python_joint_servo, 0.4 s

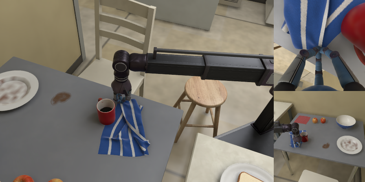R joints 26 207 207 0 -90 7, 818 -378 21, 0 0 -100, 84 -54 0, 0, tips 0 -3 148, 0 7 148, -12 4 148. Torso joints 517. Camera 1090 312 897, -31 -60 -73, -91 41 5
arm.servo_j([0.457, 0.207, 0.207, 0.002, -1.567, 0.118])
arm.gripper.move(0.000)
arm.move_thumb(0.000, -0.003, 0.148)
arm.move_index(0.000, 0.007, 0.148)
arm.move_middle(-0.012, 0.004, 0.148)
torso.move(0.517)

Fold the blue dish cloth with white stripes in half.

arm.servo_j([0.461, 0.210, 0.210, 0.002, -1.567, 0.114])
arm.gripper.move(0.023)
arm.move_thumb(0.000, 0.017, 0.134)
arm.move_index(-0.022, -0.013, 0.128)
arm.move_middle(0.013, -0.008, 0.130)
